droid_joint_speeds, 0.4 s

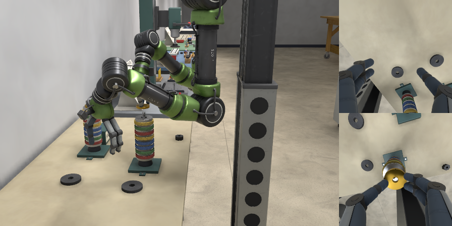R joints -42 -5 136 24 -98 152, 307 40 273, 0 0 -100, -16 -99 1, 31, tips 0 -23 145, 12 25 147, -12 25 147. L joints 36 -8 130 38 -102 126, 381 356 222, 0 -1 -100, 84 -55 0, 90, tips 0 54 145, 12 -53 146, -12 -53 147. Torso joints 732. Base. Camera 82 1358 631, 9 -95 -29, -100 -9 -1

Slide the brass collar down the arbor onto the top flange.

[-0.02, -0.03, -0.02, -0.01, 0.06, -0.02, 0.87, 0.000, 0.000, 0.000, 0.000, 0.000, 0.000, 0.000, 0.000, 0.000, 0.00, 0.00, 0.00, 0.00, 0.00, 0.00, 0.29, 0.000, 0.000, 0.000, 0.000, 0.000, 0.000, 0.000, 0.000, 0.000, 0.000, 0.000, 0.000, 0.000]
